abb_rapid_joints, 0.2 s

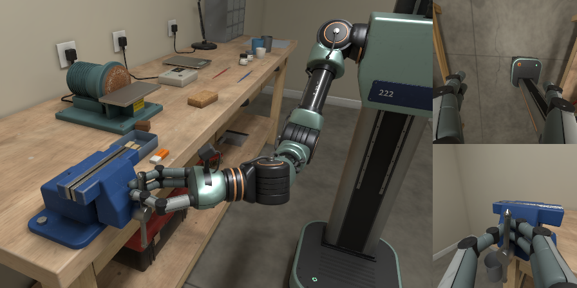R joints 37 5 72 -73 -57 155, 724 -477 252, 54 -84 0, -84 -54 5, 0, tips 0 -5 143, 12 7 145, -12 5 145. L joints 19 141 129 -37 78 -66, 314 326 389, 0 0 -100, 0 -100 0, 126, tips 0 75 145, 12 -74 147, -12 -74 147. Torso joints 592. Camera 1059 -210 577, -82 -32 -48, -38 92 4
T_ROB_R: MoveAbsJ [36.8,5.4,71.6,-73.3,-57.3,155.4], vmax, fine, tool0;
T_ROB_R: g_MoveTo 0.0;
T_ROB_R: Set_thumb [0.0,-5.0,142.9];
T_ROB_R: Set_index [11.5,6.8,145.3];
T_ROB_R: Set_middle [-11.5,5.4,145.4];
T_ROB_L: MoveAbsJ [19.3,141.4,129.1,-37.0,77.7,-66.3], vmax, fine, tool0;
T_ROB_L: g_MoveTo 126.1;
T_ROB_L: Set_thumb [0.0,75.2,145.4];
T_ROB_L: Set_index [11.5,-74.1,146.5];
T_ROB_L: Set_middle [-11.5,-74.1,146.5];
Set_torso [591.9];

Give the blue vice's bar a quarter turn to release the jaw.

T_ROB_R: MoveAbsJ [35.6,5.0,73.6,-72.9,-57.9,159.7], vmax, fine, tool0;
T_ROB_R: Set_thumb [0.0,5.1,138.3];
T_ROB_R: Set_index [11.5,-1.4,141.6];
T_ROB_R: Set_middle [-11.5,-4.3,141.2];
T_ROB_L: MoveAbsJ [19.3,141.0,129.1,-37.2,77.9,-66.1], vmax, fine, tool0;
